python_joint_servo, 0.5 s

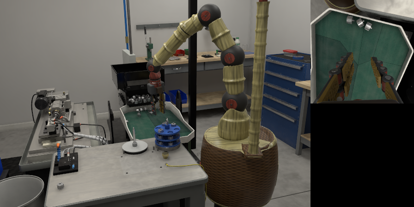R joints 23 5 16 114 -10 45 -140, 442 -214 120, -5 -12 -99, 82 56 -11, 38. Torso joints 162. Base. Camera 275 1406 690, 11 -95 -31, -99 -10 -4
arm.servo_j([0.406, 0.084, 0.281, 1.992, -0.180, 0.787, -2.447])
arm.gripper.move(0.038)
torso.move(0.162)
base.move(0.000, 0.000, 0.000)

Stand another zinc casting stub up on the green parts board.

arm.servo_j([0.530, 0.258, 0.294, 1.802, -0.330, 0.764, -2.182])
